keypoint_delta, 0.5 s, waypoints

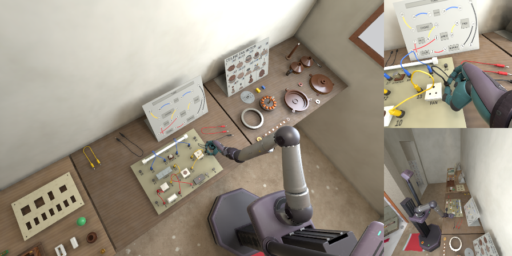R 206 1268 403, -68 72 -16, -22 1 98, 1, tips 17 35 106, 19 56 108, 6 45 65, -10 42 57, -21 41 52. Base. Camera 1323, 8 91 40, 100 -9 0

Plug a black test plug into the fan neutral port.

R500509500500500504502499495t500505498i500496498m500500499r500500500l500500500 B500500500
